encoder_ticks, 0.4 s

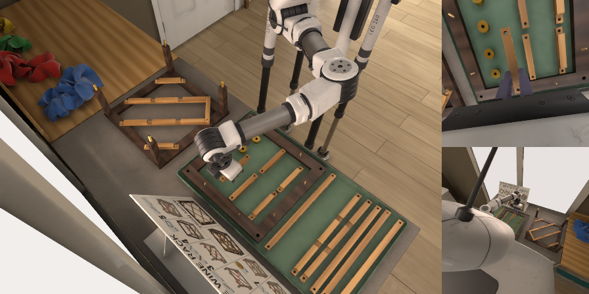R joints -64 99 96 88 75 98 156, 714 196 92, -26 0 -97, -1 100 0, 15. Torso joints 686. Base. Camera 1024 527 934, -35 -41 -84, -72 70 -4
1320,3176,3144,3049,2897,3160,3827,15,686,0,0,2048

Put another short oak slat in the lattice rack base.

1378,3222,3109,3058,2820,3175,3676,0,686,0,0,2048
